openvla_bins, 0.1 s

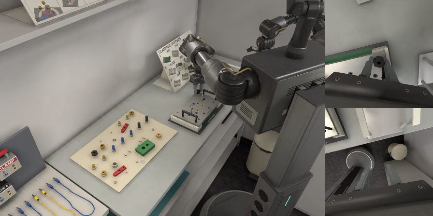R 564 -199 1577, 0 78 63, 57 -52 64, 44. L 225 -110 1672, 0 77 63, 88 -30 37, 31. Base. Camera 1043, 0 -78 -63

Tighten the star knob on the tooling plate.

128 128 128 128 128 128 102 128 128 128 128 129 129 104 128 128 128
